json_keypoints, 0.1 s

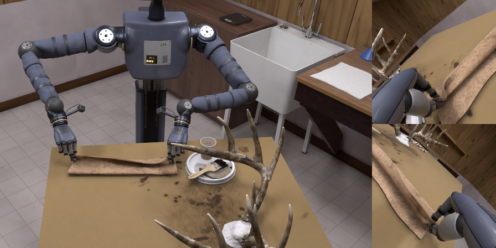R 527 -372 956, 30 11 -95, 89 32 32, 0, tips 13 38 125, 17 51 125, 6 45 63, -10 43 56, -22 42 51. L 569 11 956, 30 -12 -95, -88 35 -32, 0, tips 15 -38 125, 17 -51 126, 6 -45 63, -10 -43 56, -22 -41 51. Camera 1939 -231 2068, -81 17 -56, 17 98 6
{"right": {"points": [491.0, -384.5, 1069.5, 518.5, -375.0, 952.7, 536.3, -368.6, 959.2], "thumb": [12.9, 37.9, 124.8], "index": [16.8, 50.6, 125.4], "middle": [6.2, 44.9, 63.0], "ring": [-10.2, 43.3, 55.8], "little": [-21.8, 41.9, 50.7]}, "left": {"points": [532.6, 24.7, 1069.5, 560.0, 14.4, 952.7, 577.6, 7.3, 959.2], "thumb": [14.6, -37.7, 124.8], "index": [16.6, -51.3, 125.6], "middle": [6.4, -45.0, 62.9], "ring": [-9.9, -42.6, 55.7], "little": [-21.6, -41.4, 50.9]}}

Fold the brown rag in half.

{"right": {"points": [480.3, -383.5, 1063.4, 509.7, -373.0, 947.1, 527.3, -366.5, 953.9], "thumb": [17.2, 58.2, 117.1], "index": [20.2, 32.3, 117.3], "middle": [6.3, 45.0, 62.9], "ring": [-10.3, 43.6, 55.6], "little": [-21.3, 41.7, 50.8]}, "left": {"points": [525.2, 26.2, 1063.7, 554.3, 15.4, 947.4, 571.8, 8.4, 954.1], "thumb": [16.6, -57.8, 117.3], "index": [20.7, -30.6, 116.1], "middle": [6.4, -45.1, 62.9], "ring": [-10.2, -42.0, 56.0], "little": [-20.9, -40.6, 51.6]}}
